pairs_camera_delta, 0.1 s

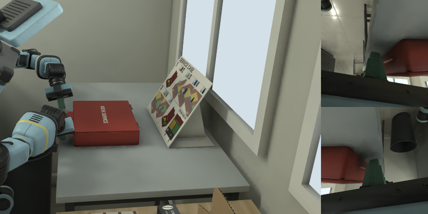R -371 113 1499, -5 38 92, -96 22 -14, 0. L -428 21 1730, 26 90 -36, 96 -22 14, 0. Base. Camera 1533, 7 -93 -36

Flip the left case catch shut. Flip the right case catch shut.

R: position x=+0 y=-5 z=+0 rotation rx=+0.1 ry=+0.0 rz=+0.0 grip=+2 | L: position x=+1 y=-5 z=-5 rotation rx=-0.1 ry=+0.1 rz=+0.0 grip=+4 | base forward=+0 left=+0 turn_left=+0.0
